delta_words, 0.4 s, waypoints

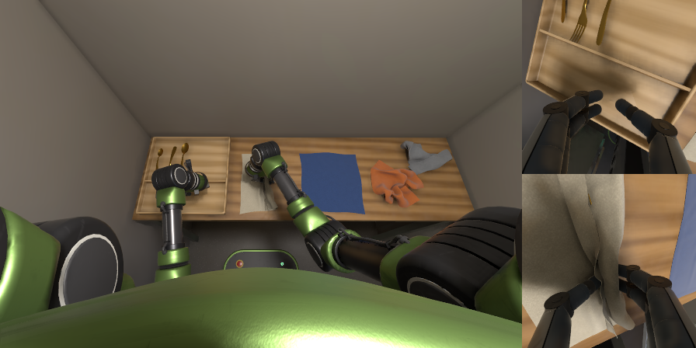R 24 890 368, 33 94 0, 94 -33 0, 9, tips 0 -13 145, 12 13 146, -12 12 146. L -261 819 298, -31 94 13, 92 26 30, 18, tips 0 18 145, 12 -17 146, -12 -17 147. Base. Head 0 66. Camera 916, 0 91 41, 100 0 0

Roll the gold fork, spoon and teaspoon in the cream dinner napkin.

R left 8 up 5 tipright 12 close 1t500500501i500500500m500500499 L right 0 close 1t500500500i500500500m500500500 B500500500 E500500
